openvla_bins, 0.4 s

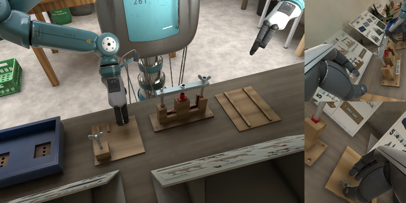R -92 45 686, 6 69 72, 15 71 -69, 26, tips 15 26 125, 21 68 126, 4 67 125. L 298 -152 616, -30 73 62, 53 -41 74, 11, tips 15 -29 124, 15 -65 125, 6 -44 74. Base. Camera 565, -6 -69 -72

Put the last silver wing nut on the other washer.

129 138 139 128 128 128 70 128 128 128 128 128 128 128 128 128 128 128 128 128 128 128 28 128 128 128 128 128 128 128 128 128 128 128 128
